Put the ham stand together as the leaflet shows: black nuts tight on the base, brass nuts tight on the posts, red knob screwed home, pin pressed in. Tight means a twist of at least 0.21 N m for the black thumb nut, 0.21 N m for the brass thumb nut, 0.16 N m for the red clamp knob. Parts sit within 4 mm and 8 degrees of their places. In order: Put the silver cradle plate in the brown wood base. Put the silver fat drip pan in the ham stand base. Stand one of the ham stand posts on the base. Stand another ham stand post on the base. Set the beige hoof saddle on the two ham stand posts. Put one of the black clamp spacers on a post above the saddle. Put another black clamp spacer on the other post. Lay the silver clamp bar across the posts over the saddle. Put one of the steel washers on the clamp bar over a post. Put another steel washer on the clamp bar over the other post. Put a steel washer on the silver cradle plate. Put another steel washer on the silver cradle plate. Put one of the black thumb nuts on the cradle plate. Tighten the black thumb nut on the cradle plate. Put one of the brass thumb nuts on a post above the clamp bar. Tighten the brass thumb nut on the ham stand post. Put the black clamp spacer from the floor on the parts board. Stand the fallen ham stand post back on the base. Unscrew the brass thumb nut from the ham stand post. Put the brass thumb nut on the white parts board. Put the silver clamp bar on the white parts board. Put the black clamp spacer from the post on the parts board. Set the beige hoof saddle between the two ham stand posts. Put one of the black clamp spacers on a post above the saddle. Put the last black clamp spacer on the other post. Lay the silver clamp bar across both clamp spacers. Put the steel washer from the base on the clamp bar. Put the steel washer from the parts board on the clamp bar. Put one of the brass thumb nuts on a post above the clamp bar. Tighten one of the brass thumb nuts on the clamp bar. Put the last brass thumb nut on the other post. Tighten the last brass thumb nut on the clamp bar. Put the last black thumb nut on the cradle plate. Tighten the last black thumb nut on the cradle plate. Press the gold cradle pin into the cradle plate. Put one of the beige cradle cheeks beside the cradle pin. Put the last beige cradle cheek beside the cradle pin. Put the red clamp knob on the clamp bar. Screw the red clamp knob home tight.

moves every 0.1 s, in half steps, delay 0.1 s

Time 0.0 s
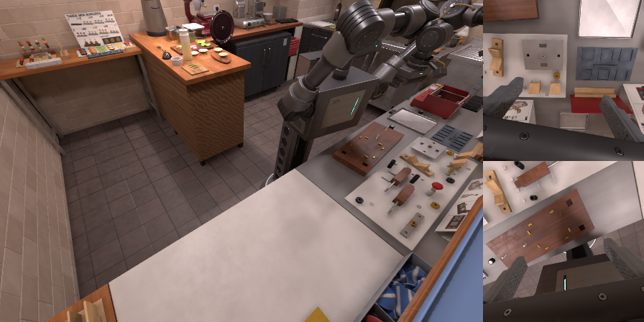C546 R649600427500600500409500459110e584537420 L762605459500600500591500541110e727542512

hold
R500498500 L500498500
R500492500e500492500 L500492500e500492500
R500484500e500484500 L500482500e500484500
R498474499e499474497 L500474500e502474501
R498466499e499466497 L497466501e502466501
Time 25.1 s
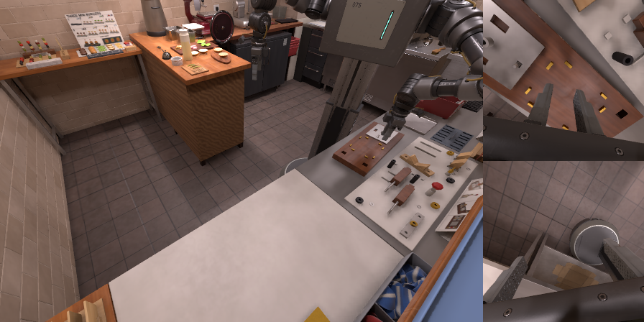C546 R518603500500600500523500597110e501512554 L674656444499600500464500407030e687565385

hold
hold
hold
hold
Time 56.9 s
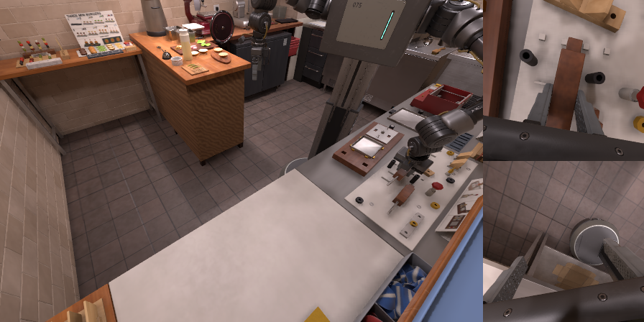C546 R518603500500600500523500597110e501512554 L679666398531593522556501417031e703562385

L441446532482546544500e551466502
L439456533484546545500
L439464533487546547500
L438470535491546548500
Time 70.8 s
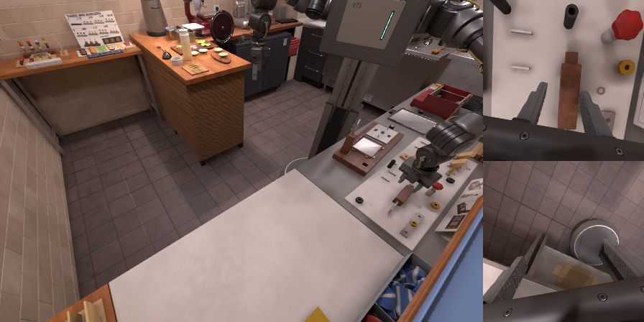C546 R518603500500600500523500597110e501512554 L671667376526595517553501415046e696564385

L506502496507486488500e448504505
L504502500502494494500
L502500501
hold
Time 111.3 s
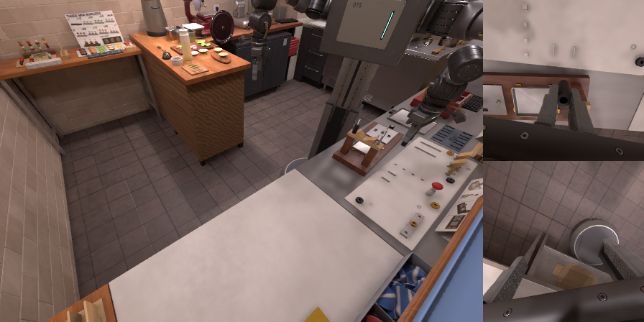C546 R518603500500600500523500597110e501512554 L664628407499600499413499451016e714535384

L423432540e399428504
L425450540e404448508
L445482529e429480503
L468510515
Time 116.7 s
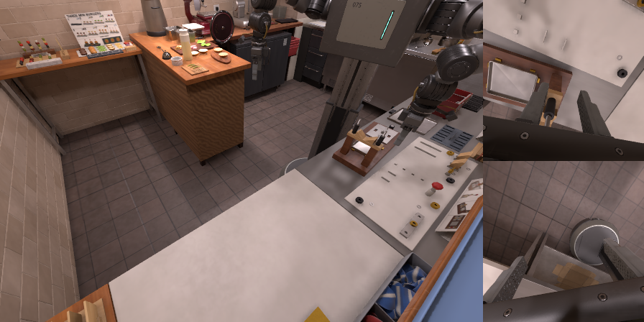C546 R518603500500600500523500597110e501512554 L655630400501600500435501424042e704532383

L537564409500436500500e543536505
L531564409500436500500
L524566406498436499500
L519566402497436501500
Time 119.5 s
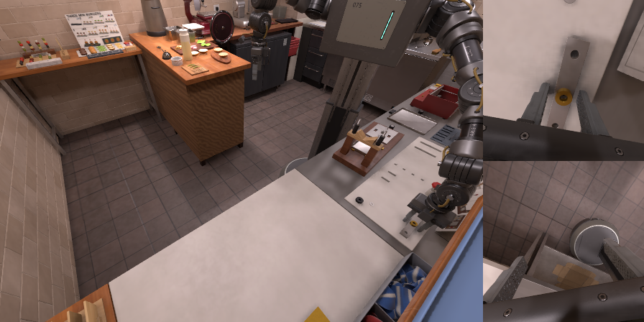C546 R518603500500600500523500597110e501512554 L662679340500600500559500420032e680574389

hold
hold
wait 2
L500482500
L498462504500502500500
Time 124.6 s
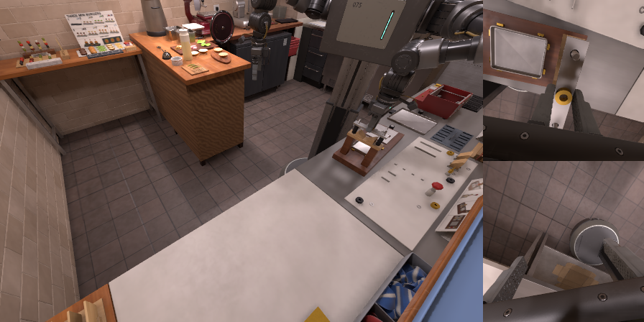C546 R518603500500600500523500597110e501512554 L637631424500600499424500435025e674536384

hold
L501502498500500500515
hold
hold
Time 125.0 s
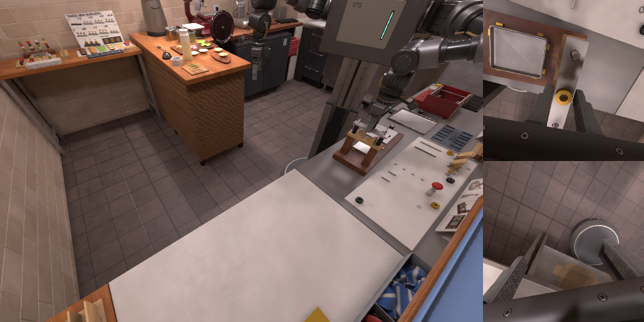C546 R518603500500600500523500597110e501512554 L637631424500600499424499435036e674536384

hold
L501496503
L501482503
L499466497500502500492
L487452479
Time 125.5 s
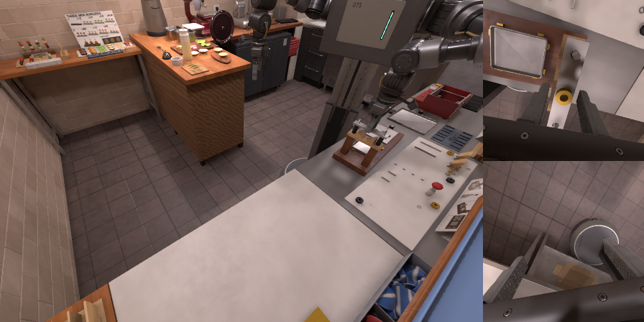C546 R518603500500600500523500597110e501512554 L637630425500600499424499435040e674535384

L474450457500506500500
L464478431500508500500
L460514412501510498500
L463548405501510498500
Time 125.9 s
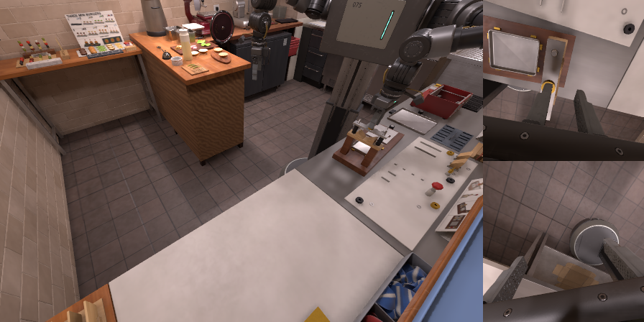C546 R518603500500600500523500597110e501512554 L633622417500600499422499438032e677528384

L470564405500510500500e504538495
L480576412499510502500
L489580416499510502500
L498584417499510502500
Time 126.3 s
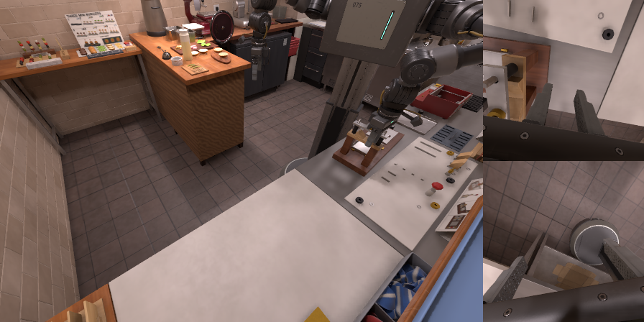C546 R518603500500600500523500597110e501512554 L627633399500600500418501443032e678535383

L503582419499510502500
L510586418497510501500
L516586418497510501500
L520584420497510501500e491548505
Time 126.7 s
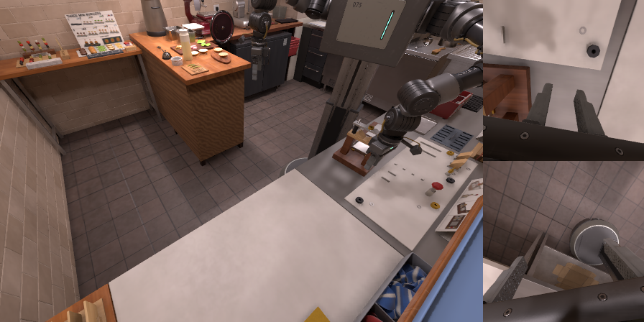C546 R518603500500600500523500597110e501512554 L627649383500600501414501449032e678546383

L525582424499508502500e489550506
L526580431499508502500e485548509
L530576439498506499500e488556513
L520562461e488548513
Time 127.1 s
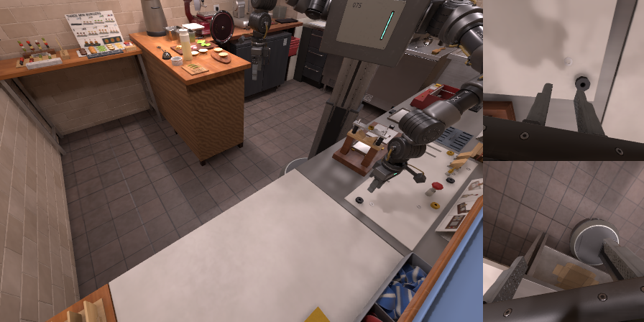C546 R518603500500600500523500597110e501512554 L632665368500600501411500454032e676555385

L510546480497502501500e492536510
L502526496
L500510500
hold
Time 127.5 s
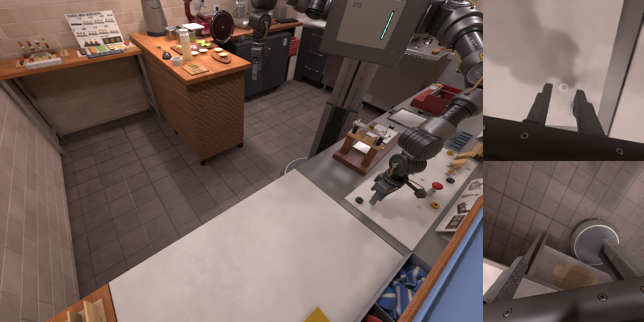C546 R518603500500600500523500597110e501512554 L635674363500600500410500456032e674563387

L502500501500500500500
hold
L500502500
L500508500
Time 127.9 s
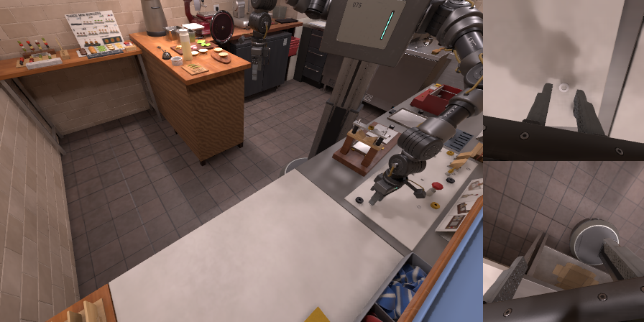C546 R518603500500600500523500597110e501512554 L635674363500600500410500456032e674563387

L499512502
L499512502
L497512501
L500512500501500498500
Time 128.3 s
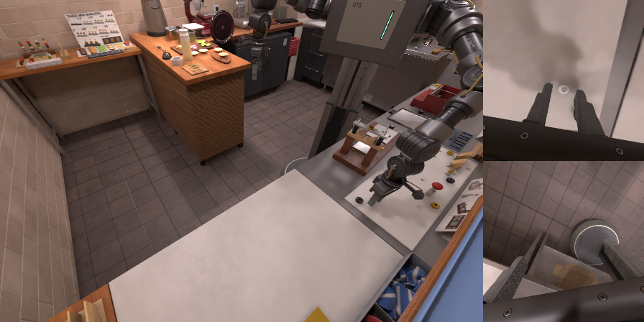C546 R518603500500600500523500597110e501512554 L634676363500600500410500456032e674564387

L500512500
L499512502
L499512502
L500510500
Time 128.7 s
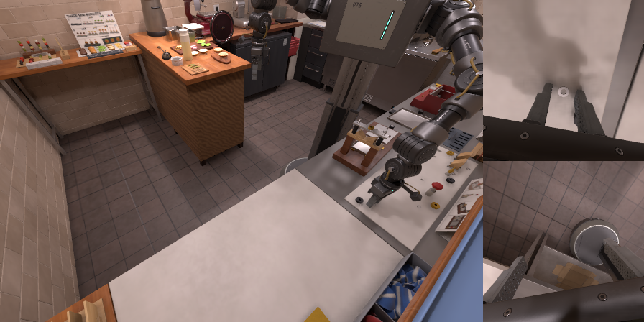C546 R518603500500600500523500597110e501512554 L634679363501600500410501456032e672566388

L500508500
L500500500
hold
hold
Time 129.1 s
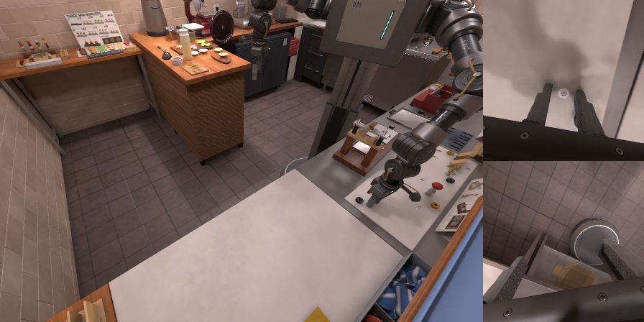C546 R518603500500600500523500597110e501512554 L634680363500600500410500456032e671567389

hold
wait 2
L500500500500500500468
hold
hold
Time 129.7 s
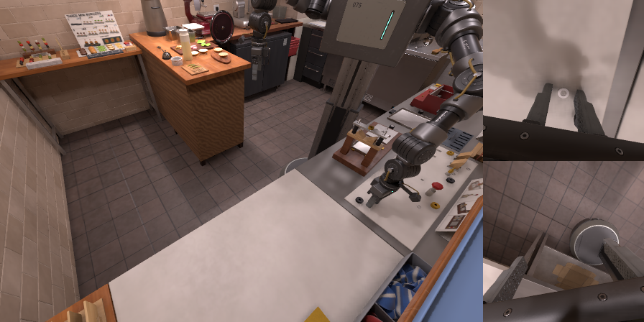C546 R518603500500600500523500597110e501512554 L634680363500600500410501456032e671567389

hold
hold
hold
hold
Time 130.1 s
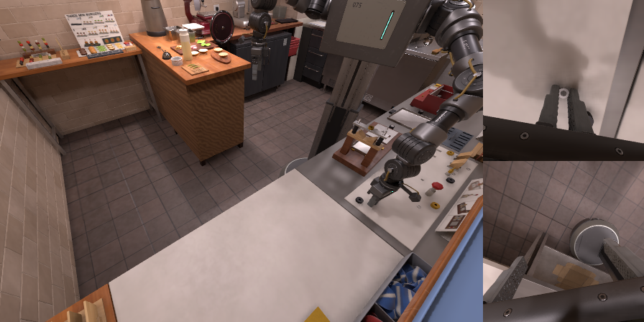C546 R518603500500600500523500597110e501512554 L634680363500600500410501456014e671567389

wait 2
L502480501
L500458504
L497428523
L495412548
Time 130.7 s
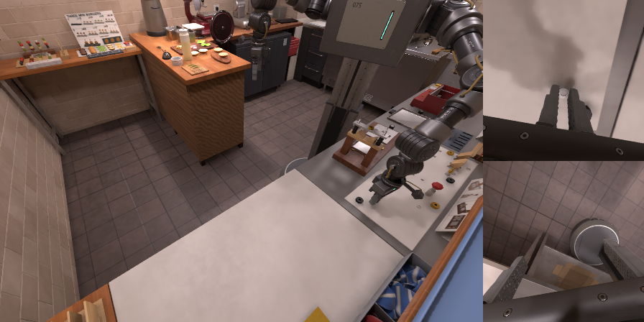C546 R518603500500600500523500597110e501512554 L634675364500600500410500456013e673564387

L495398576
L493396595e535428484
L491394607e522426489
L492396609
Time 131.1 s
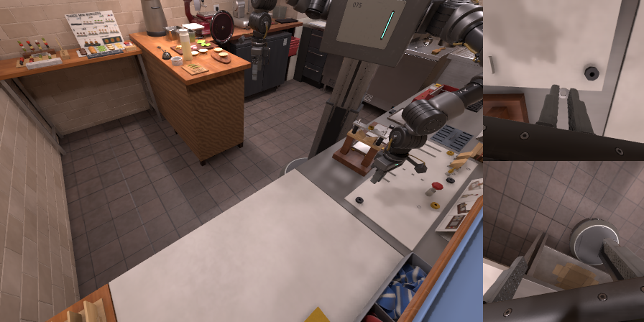C546 R518603500500600500523500597110e501512554 L633655378500600499410500456014e681551383

L491398611
L491400611
L490402613
L489406617e457436510
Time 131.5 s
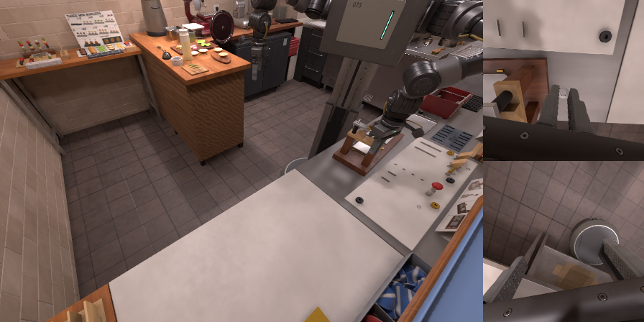C546 R518603500500600500523500597110e501512554 L631635400500600499410499456014e682539383

L488418623e439440516
L488432629e421446524
L488456629e407462531
L489480617e400460539
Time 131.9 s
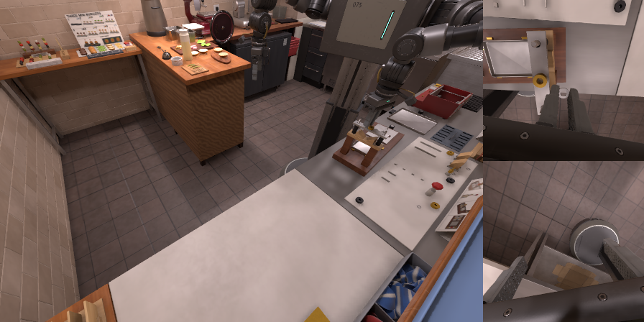C546 R518603500500600500523500597110e501512554 L629620423500600499410500456013e672527386

L494506582e419482534
L497520544e450502521
L499522517
hold
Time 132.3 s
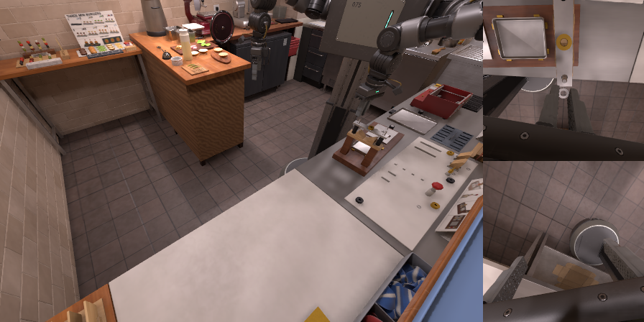C546 R518603500500600500523500597110e501512554 L627621438501600500410501456013e656523392

hold
hold
hold
hold
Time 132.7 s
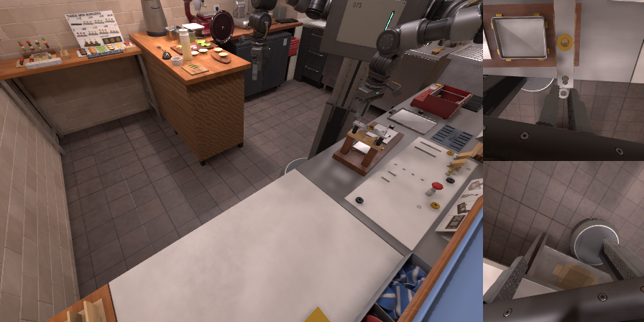C546 R518603500500600500523500597110e501512554 L627622437500600500410501456014e655525392

L506502492
L509506482
L510508480
L507510488
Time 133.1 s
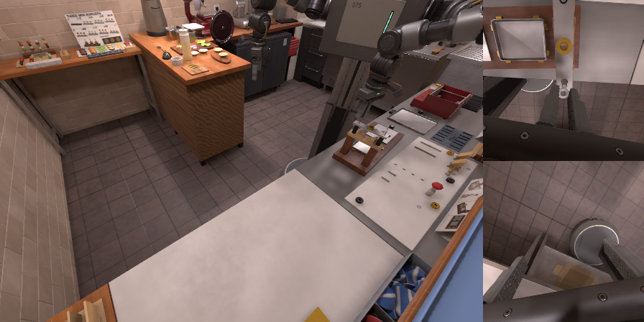C546 R518603500500600500523500597110e501512554 L628623436501600500410501456014e657525391

L502506494
hold
hold
L500500500
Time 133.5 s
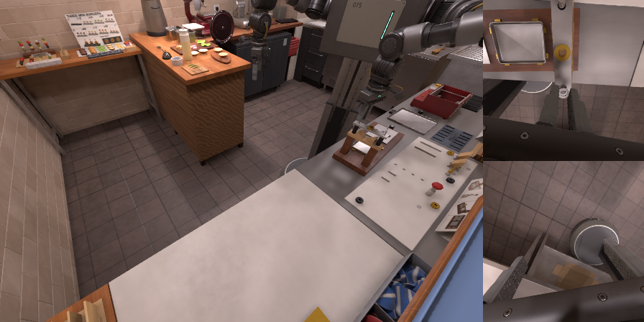C546 R518603500500600500523500597110e501512554 L628624434500600500410501456014e659526390

hold
hold
hold
L502500501
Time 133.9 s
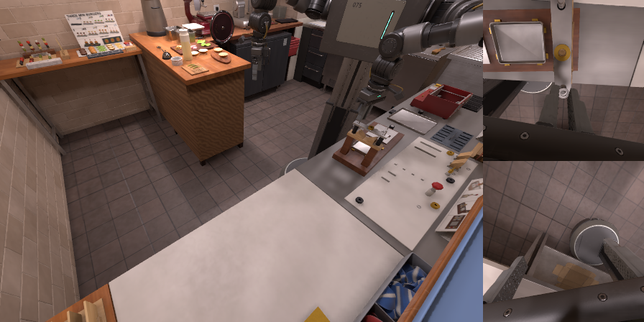C546 R518603500500600500523500597110e501512554 L629624434500600500410501456014e659526390

L502500501
hold
hold
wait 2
L499502502
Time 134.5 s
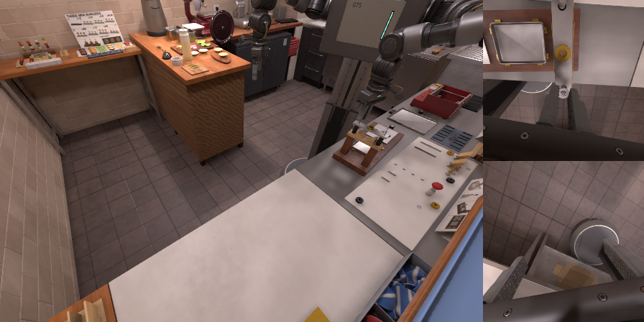C546 R518603500500600500523500597110e501512554 L629624434500600500410501456014e659526390

L499506502
L499508502
L500508500
L500508500
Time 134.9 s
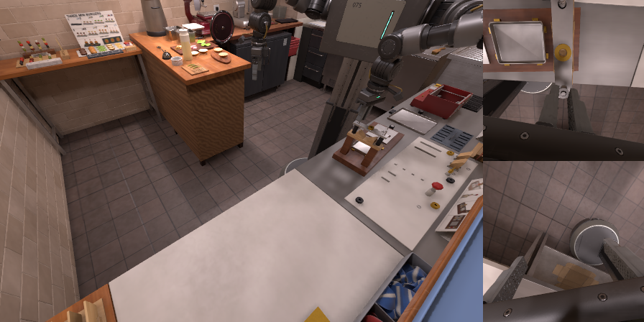C546 R518603500500600500523500597110e501512554 L629625435500600500410501456014e659527390

L500508500
L500510500
L500510500
L500512500
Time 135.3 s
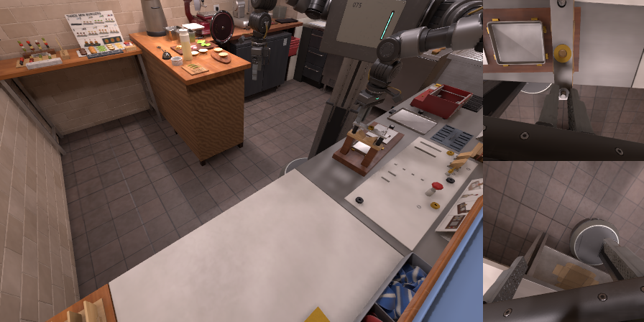C546 R518603500500600500523500597110e501512554 L629627434501600500410501456014e658529390

L500510500
L500508500
L500506500
L502506501
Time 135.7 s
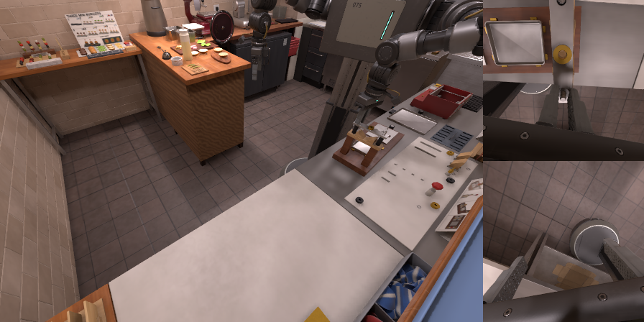C546 R518603500500600500523500597110e501512554 L629628434501600500410501456014e658531390

L502506501
hold
L500500500
hold
hold
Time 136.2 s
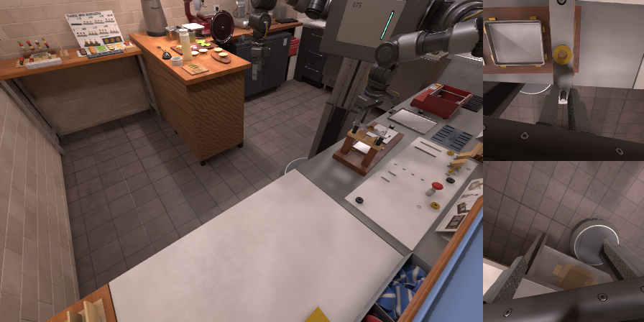C546 R518603500500600500523500597110e501512554 L629629435500600500410500456014e658531390

hold
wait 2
L502500501500500500514
hold
hold
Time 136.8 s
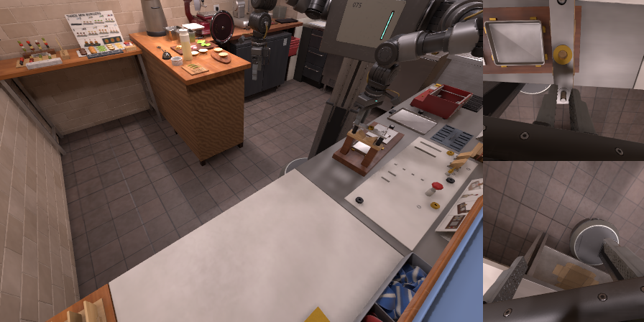C546 R518603500500600500523500597110e501512554 L629629435500600500410501456025e658531390

hold
L500490500
L500474500
L506456492500500500504
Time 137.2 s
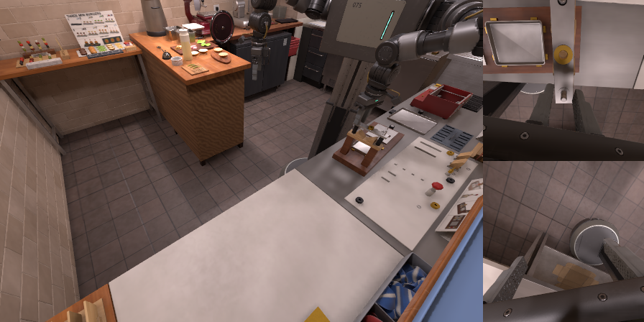C546 R518603500500600500523500597110e501512554 L629628435500600500410501456028e658531390

L517444475
L538450449
L560468417
L575494397
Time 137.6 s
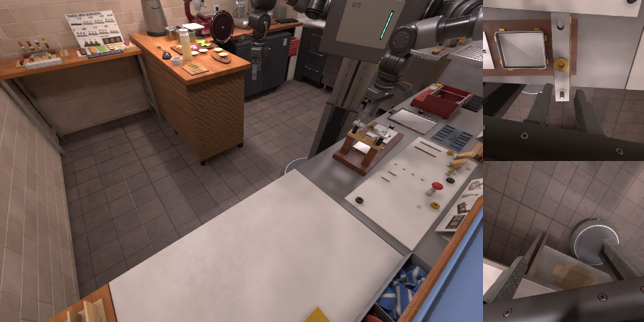C546 R518603500500600500523500597110e501512554 L633618428500600500410500456032e666523388

L582510385e653512476
L578530389e635524487
L573550396e617538494
L567570404e598554499
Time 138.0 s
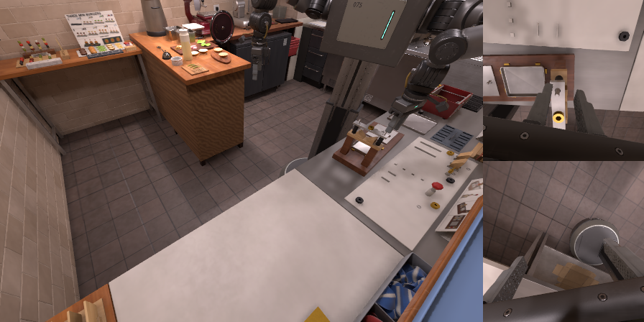C546 R519603499500600500523500597110e501512554 L648621407500600501410501456032e694525383

L563582411e579556502
L562590413e568552504
L560592412497500501500e558560507
Re500500500 L559594414e550566510
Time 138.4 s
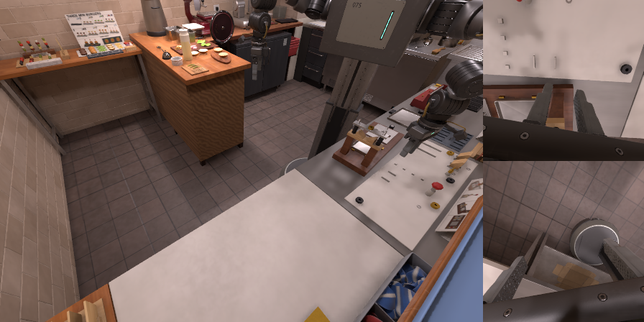C546 R518603500500600500523500597110e501512554 L661637389501600501410501456032e711535384

L559596414
L558594418
L556594417
L551590424
